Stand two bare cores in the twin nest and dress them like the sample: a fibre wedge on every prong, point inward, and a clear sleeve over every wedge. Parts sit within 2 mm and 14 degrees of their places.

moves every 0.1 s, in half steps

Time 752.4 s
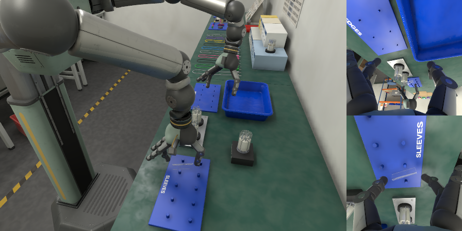C536 R504632372501600500402501520076t500452645i523602629m500546647r477601631e451519336 L550618461478593470580500440105t500562645i523398629m500439647r477398629e499529513

R498502504500466500500e504516502
R498502504500472500500
R496502502500480500500
hold
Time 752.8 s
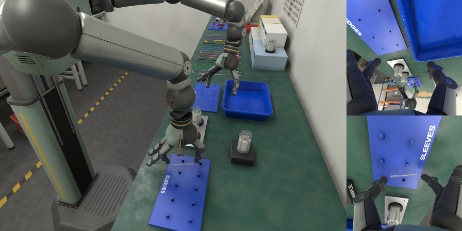C536 R504632373501600500400501498076t500452645i523602629m500546647r477601631e451520336 L550618461478593470580500440105t500562645i523398629m500439647r477398629e499529513

hold
hold
R498498500
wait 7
R498502500m500499500r500502498
R498504500498500498500t500504500i500499501m500494500r500500499
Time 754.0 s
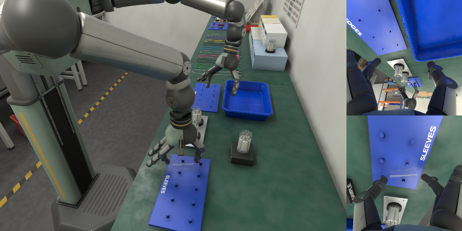C536 R504633373501600500400501498076t500452645i523602629m500546647r477601631e451521336 L550618461478593470580500440105t500562645i523398629m500439647r477398629e499529513

R498508502t500501500i500500499m500499500r500502498
R498510502498502500500t500502500m500497500r500502498
R498508500t500500499m500501500r500503498
R496506500t500500499i500504496
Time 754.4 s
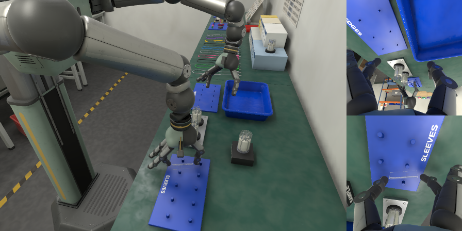C536 R504635373501600499400501499072t500454645i523599632m500543647r477599632e452522337 L550618461478593470580500440105t500562645i523398629m500439647r477398629e499529513

R498504500i500504496r500503497
R498506500i500504496
R498506502t500500501
R498506502
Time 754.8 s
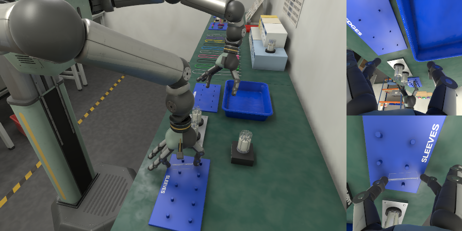C536 R504636373501600499400501499072t500454644i523599633m500544647r477602629e452523337 L550618461478593470580500440105t500562645i523398629m500439647r477398629e499529513

R500504502
R498504500i500504496
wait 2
R498500500i500504496m500501500
hold
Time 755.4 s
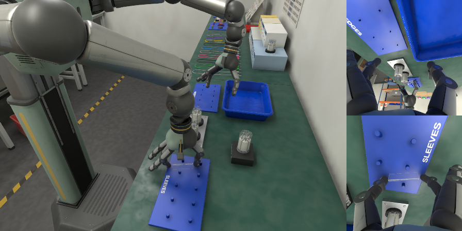C536 R504637373501600499400501499072t500454645i523598633m500544646r477602629e452523338 L550618461478593470580500440105t500562645i523398629m500439647r477398629e499529513

hold
Rm500501500
R496500498i500504496
hold
Rm500502500
Ri500507494
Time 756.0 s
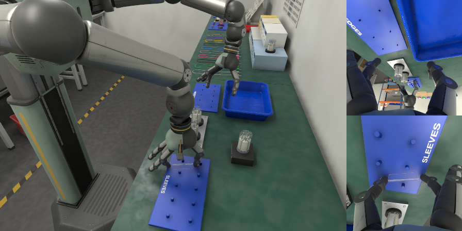C536 R504637373501600499400501499072t500454645i523598633m500544646r477602629e452523338 L550618461478593470580500440105t500562645i523398629m500439647r477398629e499529513

hold
Ri500504496
hold
hold
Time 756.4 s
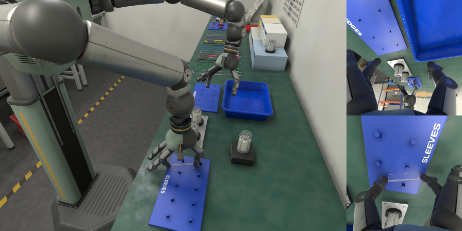C536 R504637373501600499400501499073t500454645i523600632m500544646r477602629e452523338 L550618461478593470580500440105t500562645i523398629m500439647r477398629e499529513

R496500500500500496500i500504497m500502501
Ri500504496
hold
R498502500500500498500i500501499
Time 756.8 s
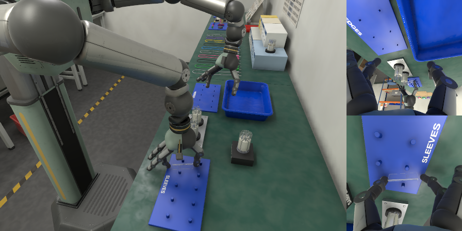C536 R504637373502600499400502499073t500454645i523603629m500544647r477602629e452523337 L550618461478593470580500440105t500562645i523398629m500439647r477398629e499529513

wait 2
R496502500m500499500
Rt500504500m500495500
hold
Rm500495500
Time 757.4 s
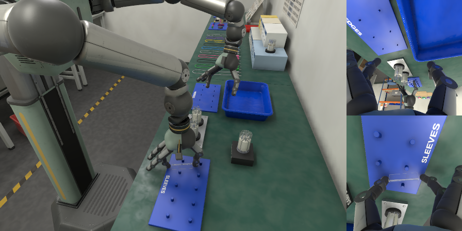C536 R504637373502600499400502499069t500456645i523603629m500543646r477602629e452523337 L550618461478593470580500440105t500562645i523398629m500439647r477398629e499529513

Rt500504499m500495500
Rt500504499m500495500
Rt500505499m500495500
Rt500505500m500495500
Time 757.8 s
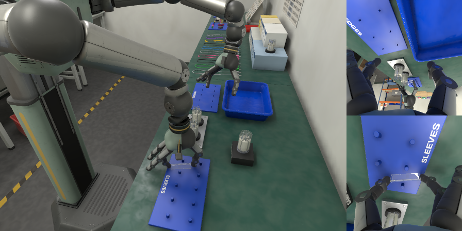C536 R504637373502600499400502499063t500460645i523603629m500541646r477602629e452523337 L550618461478593470580500440105t500562645i523398629m500439647r477398629e499529513

Rt500505500
Rt500501500m500498500
Rt500503500i500496503m500492500r500497503
Ri500494505r500494505
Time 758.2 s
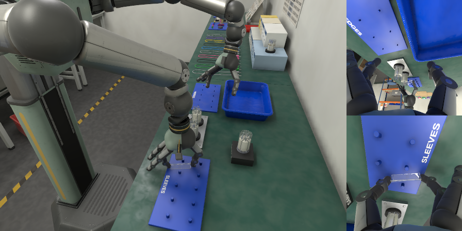C536 R504637373502600499400502499061t500462645i523601631m500541646r477602630e452523337 L550618461478593470580500440105t500562645i523398629m500439647r477398629e499529513

Ri500494505
Rt500504500i500494505m500492500r500494505
Ri500494505r500494505
Ri500493505r500493505
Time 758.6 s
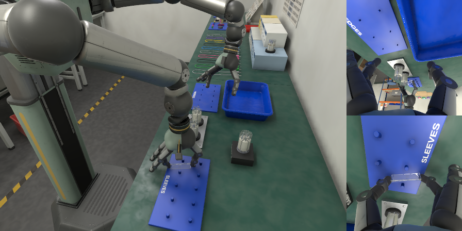C536 R504637373502600499400502499060t500463645i523594636m500540646r477594636e452523337 L550618461478593470580500440105t500562645i523398629m500439647r477398629e499529513

Rm500492500r500497502
hold
Ri500498501r500499501
Ri500498501r500497502
Ri500497501r500498501
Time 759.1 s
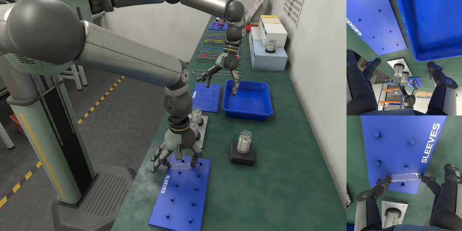C536 R504637373502600499400502499060t500463645i523589640m500540646r477591639e452523337 L550618461478593470580500440105t500562645i523398629m500439647r477398629e499529513

Ri500498501r500501499
R500498500r500500499
R502496500r500498501
R500494498
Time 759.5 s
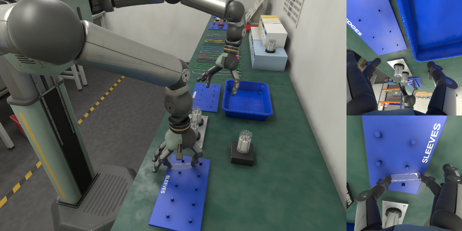C536 R504637373503600499400503499059t500462645i523587640m500540647r477589639e452523337 L550618461478593470580500440105t500562645i523398629m500439647r477398629e499529513

R498490500t500504499m500492499r500497502
R496486500
R498484498
R498482498500502500500
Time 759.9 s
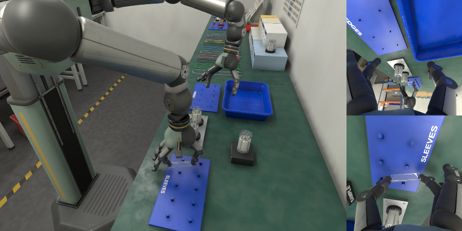C536 R504634373503600499400503499059t500462645i523587641m500539646r477587641e451522336 L550618461478593470580500440105t500562645i523398629m500439647r477398629e499529513

R498482500500504500500
R496486498500514500500
R496490496500526502500
R496492494500532502500
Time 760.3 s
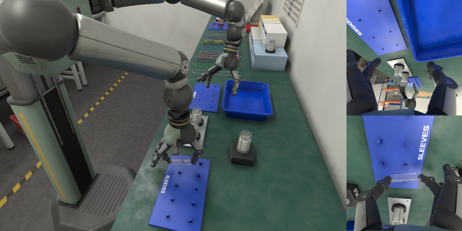C536 R504631372502600498401502513059t500462645i523587641m500539646r477587641e450521335 L550618461478593470580500440105t500562645i523398629m500439647r477398629e499529513

R498494494500532502500
R498494494500532502500
R498494496500532500500
R498496496500530500500
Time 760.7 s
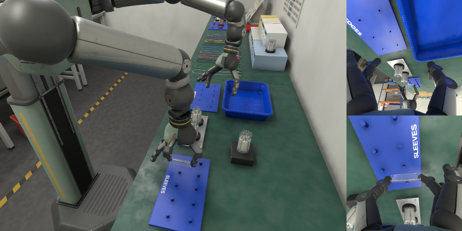C536 R504631371501600498406502534059t500462645i523587641m500539646r477587641e449522334 L550618461478593470580500440105t500562645i523398629m500439647r477398629e499529513

R498498496500530502500
R500498496498532502500
R498498496498532500500
R498498496498532500500e504502504
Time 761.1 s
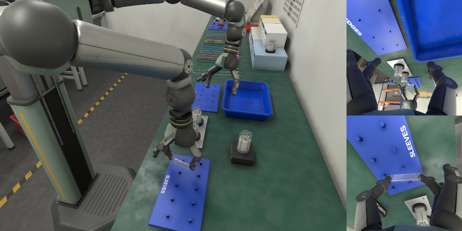C536 R504631370500600497417501555059t500462645i523587641m500539646r477587641e450524334 L550618461478593470580500440105t500562645i523398629m500439647r477398629e499529513

R498496494500532500500
R498496496500530500500
R496498496498530502500
R498498496498530502500
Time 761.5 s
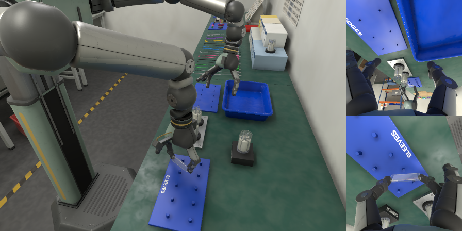C536 R504630369498600497432501573059t500462645i523587641m500539646r477587641e450524334 L550618461478593470580500440105t500562645i523398629m500439647r477398629e499529513

R500498498500532500500
R498498496498532500500
R498498496498532500500
R500498500498532500500
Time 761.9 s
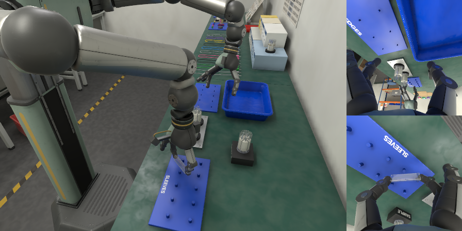C536 R504630368497600497455502589059t500462645i523587641m500539646r477587641e450526334 L550618461478593470580500440105t500562645i523398629m500439647r477398629e499529513

R500498500498530502500
R500500502498530502500
R498500502498532500500
R498500502496530500500
